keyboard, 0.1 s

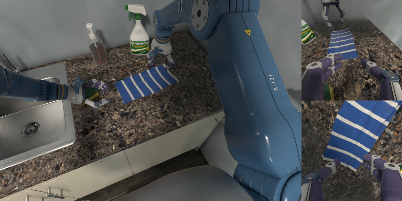R 48 550 593, -1 100 7, -86 -5 51, 55, tips 0 -37 146, 12 36 147, -12 36 146. L -191 551 412, 81 50 31, 28 14 -95, 45, tips 0 32 145, 12 -30 147, -12 -31 146. Camera 631, 1 82 57, 100 -1 0

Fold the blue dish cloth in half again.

R> a2 s5 q4 x1 L> a1 r1 s4 i1 e1 l1
